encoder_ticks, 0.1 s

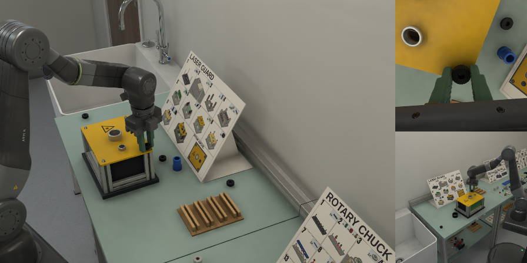R joints -4 30 86 0 63 -88, 541 -30 1024, 1 0 -100, 100 4 1, 25. Torso joints 477. Base. Camera -224 -1004 1923, 59 58 -57, 69 -72 -1
1999,2394,3028,2046,2763,1049,25,477,0,0,2048

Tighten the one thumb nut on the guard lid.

1999,2401,3035,2046,2755,1046,0,476,0,0,2048
